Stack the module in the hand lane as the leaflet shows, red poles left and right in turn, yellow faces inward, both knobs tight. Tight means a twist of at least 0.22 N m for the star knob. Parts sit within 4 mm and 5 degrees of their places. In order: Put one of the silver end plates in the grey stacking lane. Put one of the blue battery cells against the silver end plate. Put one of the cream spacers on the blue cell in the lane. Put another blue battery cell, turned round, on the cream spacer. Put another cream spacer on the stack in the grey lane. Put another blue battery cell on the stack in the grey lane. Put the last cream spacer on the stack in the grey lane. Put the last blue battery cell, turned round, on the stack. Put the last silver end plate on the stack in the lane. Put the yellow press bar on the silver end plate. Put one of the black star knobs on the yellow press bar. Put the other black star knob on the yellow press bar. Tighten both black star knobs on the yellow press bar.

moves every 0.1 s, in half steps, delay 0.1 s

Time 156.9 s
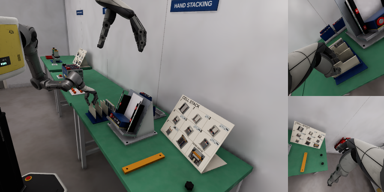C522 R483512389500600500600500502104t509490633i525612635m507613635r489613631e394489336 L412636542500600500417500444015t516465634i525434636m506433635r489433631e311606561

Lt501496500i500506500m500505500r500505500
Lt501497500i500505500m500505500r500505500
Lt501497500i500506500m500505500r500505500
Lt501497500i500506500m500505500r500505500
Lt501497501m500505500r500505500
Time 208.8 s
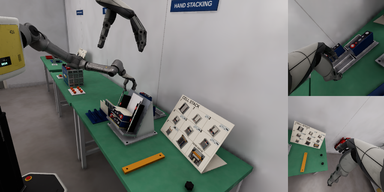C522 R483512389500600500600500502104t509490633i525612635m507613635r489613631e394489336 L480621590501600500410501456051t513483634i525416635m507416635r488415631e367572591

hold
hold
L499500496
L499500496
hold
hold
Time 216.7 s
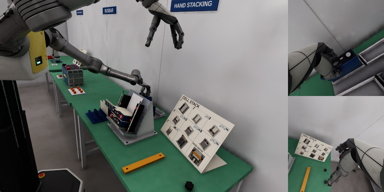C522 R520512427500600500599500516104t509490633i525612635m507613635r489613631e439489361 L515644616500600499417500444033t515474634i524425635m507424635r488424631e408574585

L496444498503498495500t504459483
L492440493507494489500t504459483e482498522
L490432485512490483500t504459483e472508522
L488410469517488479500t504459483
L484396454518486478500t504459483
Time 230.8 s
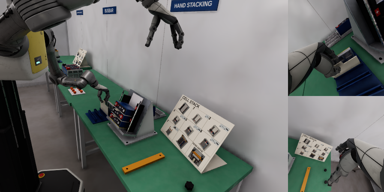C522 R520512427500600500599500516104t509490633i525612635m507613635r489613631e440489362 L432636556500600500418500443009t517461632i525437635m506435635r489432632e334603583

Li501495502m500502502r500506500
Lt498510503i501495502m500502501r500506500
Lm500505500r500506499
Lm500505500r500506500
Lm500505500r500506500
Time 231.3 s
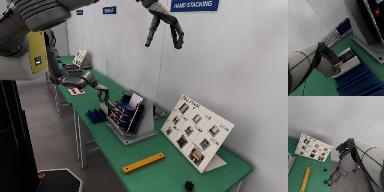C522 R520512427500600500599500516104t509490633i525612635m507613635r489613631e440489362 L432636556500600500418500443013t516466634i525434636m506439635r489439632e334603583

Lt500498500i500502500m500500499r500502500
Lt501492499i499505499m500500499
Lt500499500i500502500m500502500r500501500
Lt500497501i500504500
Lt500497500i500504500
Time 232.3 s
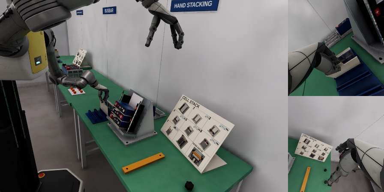C522 R520512427500600500599500516104t509490633i525612635m507613635r489613631e440489362 L432636556500600500418500443001t517461635i525444636m506444636r489445632e334603583

L497490500t501486495i499506497m500506497
L497474500t501488496i499506498e516498508
L500462500t501488496e519498508
L498460501502498499500t501488496i499505498e519498505
L498456497505498493500t501488496
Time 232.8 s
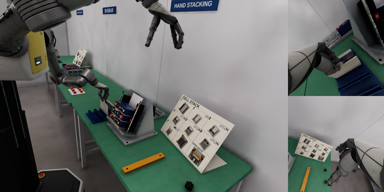C522 R520512427500600500599500516104t509490633i525612635m507613635r489613631e440489362 L432632556501600500418501443000t517458634i524444635m507444635r489448632e336603584

L495450491510496484500t500488496
L497436477516496478500t500488496m499506497
L499418466519494475500t500488496
L501402453520494477500t500488496e545536431
L505398448518496478500t500488496e546548393
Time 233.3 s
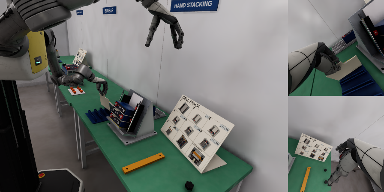C522 R520512427500600500599500516104t509490633i525612635m507613635r489613631e439489362 L432617552514598510421518441000t517458634i525443634m507444635r489448632e339605580

L507402441516496482500t500488496i499505498e546550365
L508404438516496482500t500488496e551538361
L508406433516498482500t500488496e567520387
L510412431516498482500t500488496m499507497e569510400
L513418426518500481500t500488496e563502402
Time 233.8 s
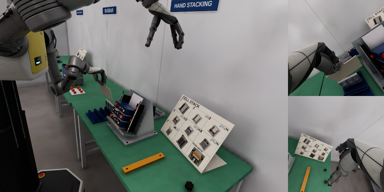C522 R520512426500600500599500516104t509490633i525612635m507613635r489613631e440489362 L435592538531592525428540443000t517458634i525443635m507444635r489448632e351614551

L517426418517500479500t500488496e553498403
L520438408518502478500t500488496e548492422
L524452400522504476500t500488496e550488451
L527476395522504473500t499488496e552486482
L530504395523506472500t499488496e542490495
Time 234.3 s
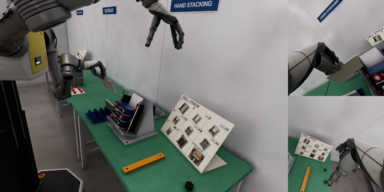C522 R520512426500600500599500516104t509490633i525612635m507613635r489613631e440489362 L441574517547579540437561452000t517458634i525443635m506445635r489448632e365613531

L532532401523506472500t499488496e525494503
L535554409522508473500t499488496e518496506
L536568423519510472500t499488496e515496513
L536576439519512475500t499488496i499505498e516496520
L530568461516512478500t499488496m500507496
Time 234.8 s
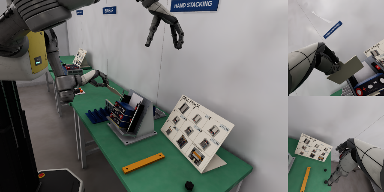C522 R520512427500600500599500516104t509490633i525612635m507613635r489613631e440489362 L451583491567553551455584471000t517458634i525443635m506444635r489448632e373611532

L525550483512512483500t499488496
L516528498509508488500t499489496
L507512502t499489496
Lt498488496
Lt498488496
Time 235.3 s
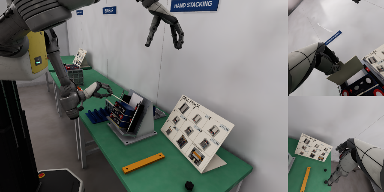C522 R520512427500600500599500516104t509490633i525612635m507613635r489613631e440489362 L457592488575541551464591481000t517458634i524443635m507445635r489448632e375611536

Lt498488496
Lt498488496i499504499
Lt498488496
L498498504t498489496
Lt498489496i499506498
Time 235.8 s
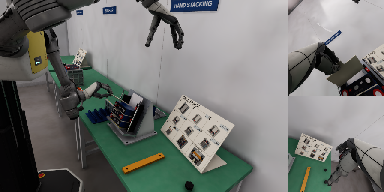C522 R520512427500600500599500516104t509490633i525612635m507613635r489613631e440489362 L457592488576541551463591481000t517458634i524442635m507445635r489448632e375611536

Lt498489496
Lt498489496
Lt498489496
L497498502500502500500t498489496i500505498
L501504504504506502500t498489496
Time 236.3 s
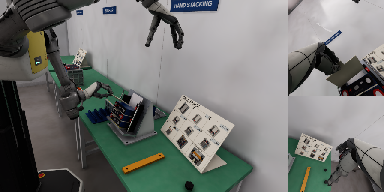C522 R520512427500600500599500516104t509490633i525612635m507613635r489613631e440489362 L457592488576541551463591481000t517458634i524442635m507445635r489448632e375611536

L505512509509510505500t498489496m499507496
L514524515509510505500t498489496
L520532520508508504500t497489496
L524540522t497489496i499504498
L526544520503500500500t497489496
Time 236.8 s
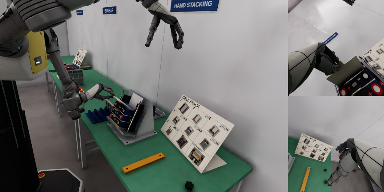C522 R520512427500600500599500516104t509490633i525612635m507613635r489613631e440489362 L460597490577541548459591489000t517458634i525442635m507445635r489448632e375611542

L524542517501498502500t497489496
L518536514501498502500t497489497
L511530511501498502500t497489496
L509524511t497489496
L507520509500498500500t497489496e510498500
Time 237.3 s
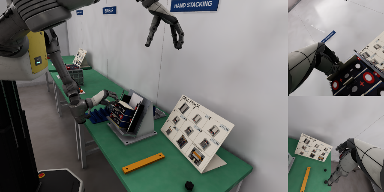C522 R520512427500600500599500516104t509490633i525612635m507613635r489613631e439489362 L466607494576540550458590491000t517458634i525442635m507445635r489448632e376610544

L506516508500498500500t497489496
L504510505t497489496
Lt497489496
Lt497489496
Lt497489496m499507496
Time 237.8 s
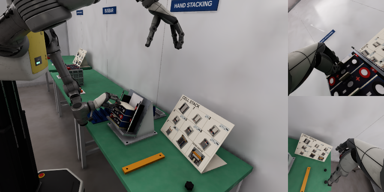C522 R520512427500600500599500516104t509490633i525612635m507613635r489613631e440489362 L467611495576540551458590490000t517458634i525442635m507445635r489448632e377610544

Lt498491497i499503499m499505497
Lt499497499i500501500m500502499
Lt500501500i500499500m501500500
Lm500499500r500499500
Lt500501500i500499500m500499500r500498500
Lt500501500i500499500
Lt500503500i500497500m500497500r500496500
Lt499506500i500493500m500491500r500492500
Lt498510500i500490500m500486500r500489500
Li500491500r500486500
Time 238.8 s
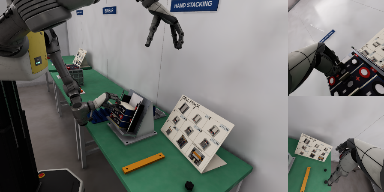C522 R520512427500600500599500516104t509490633i525612635m507613635r489613631e439489362 L467611495576541551458590490008t516463634i525438635m507440635r489443631e377610544

Lt499504500
Lt500501500r500493500
L494498499
L483490491
L469482483
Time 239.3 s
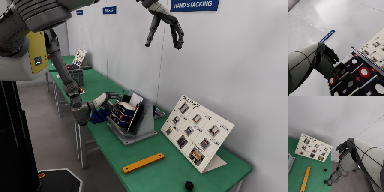C522 R520512427500600500599500516104t509490633i525612635m507613635r489613631e440489362 L467611495576541551458590490025t515470634i525429635m507429635r489428631e376610544

L464478480498502504500
L468476485493504508500
L476468496487508515500
L483460511482510519500
L490448523480512523500e490500526
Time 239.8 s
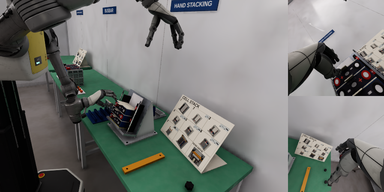C522 R520512426500600500599500516104t509490633i525612635m507613635r489613631e440489362 L460605491574550545450586486025t515470634i525429635m507429635r489428631e371612544

L495442529478514524500e497498525
L499438534480516526500e502498522
L499438534481514525500e503498513
L497438532484512525500e511496504
L498444530486512524500e518494496
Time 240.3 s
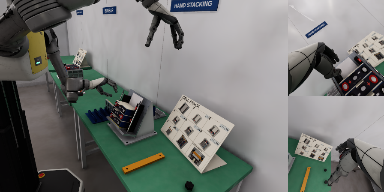C522 R520512427500600500599500516104t509490633i525612635m507613635r489613631e440489362 L459593497566571527432571480025t515470634i525429635m507429635r489428632e370612548

L498456524488510520500e521496494
L496466518490508513500
L496480511495504507500
hold
L497498502500498500500
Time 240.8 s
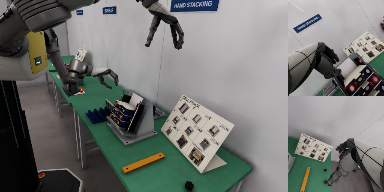C522 R520512427500600500599500516104t509490633i525612635m507613635r489613631e439489362 L459583502555582514420557481025t515470634i525429635m507429635r489428632e374611547

hold
hold
B500497506
B501493517
B501487530
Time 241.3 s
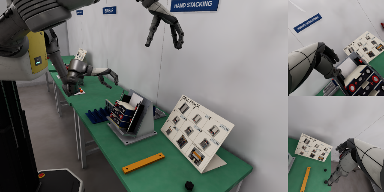C522 R520512427500600500599500517104t509490633i525612635m507613635r489613631e440489362 L459583502555582515420557480025t515470634i525429635m507429635r489428632e373611547

B502482541
B503477553
B504473563
B504469570
B504466576
